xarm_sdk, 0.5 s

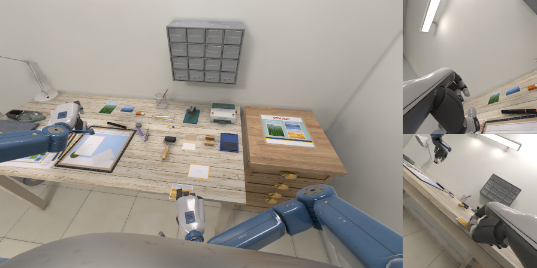R 435 132 736, 55 19 -82, 77 26 58, 0, tips 31 108 145, 29 119 178, 9 62 105, -14 57 94, -30 56 84. L 732 721 940, 59 30 -75, -67 -34 -66, 18, tips 24 -39 155, 24 -95 156, 9 -62 105, -14 -57 94, -30 -55 85. Camera 137 15 1497, 70 9 -70, 13 -99 0
right.set_servo_cartesian([435.0, 132.1, 736.2, 144.6, -0.1, 108.6])
right.set_gripper_position(0)
right.move_thumb(31.4, 108.0, 145.2)
right.move_index(29.3, 119.1, 178.3)
right.move_middle(9.0, 61.8, 105.3)
right.move_ring(-14.2, 56.7, 94.3)
right.move_little(-30.2, 55.9, 84.1)
left.set_servo_cartesian([732.2, 721.4, 940.0, -138.4, 0.1, -63.2])
left.set_gripper_position(113)
left.move_thumb(24.1, -38.8, 154.7)
left.move_index(24.3, -94.8, 156.1)
left.move_middle(8.7, -61.7, 105.3)
left.move_ring(-14.0, -57.2, 94.0)
left.move_little(-30.1, -55.4, 84.6)

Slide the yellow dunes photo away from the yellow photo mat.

right.set_servo_cartesian([428.4, 133.9, 766.8, 142.7, 0.0, 108.7])
right.move_thumb(31.4, 109.2, 143.9)
right.move_index(29.8, 115.0, 178.4)
right.move_middle(8.9, 61.9, 104.8)
right.move_little(-30.0, 55.9, 84.1)
left.set_servo_cartesian([732.0, 721.6, 940.2, -138.4, 0.1, -63.2])
left.move_thumb(24.3, -38.3, 154.2)
left.move_index(23.6, -93.9, 156.0)
left.move_middle(8.6, -61.9, 105.5)
left.move_ring(-14.1, -57.3, 93.9)
left.move_little(-29.8, -55.3, 84.8)
